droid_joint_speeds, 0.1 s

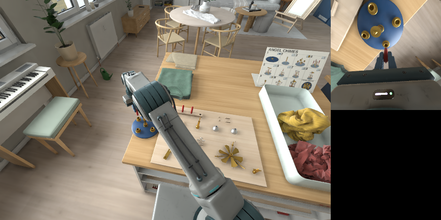R joints -48 61 -15 60 16 61 -12, 565 441 117, 0 0 -100, -70 71 0, 11. Torso joints 613. Base. Head 10 48. Camera 1 164 782, 66 12 -74, 17 -99 0

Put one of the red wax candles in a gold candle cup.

[-0.01, -0.02, 0.01, 0.09, 0.00, -0.06, -0.01, 1.00, 0.000, 0.000, 0.000, 0.00, 0.00, 0.00]
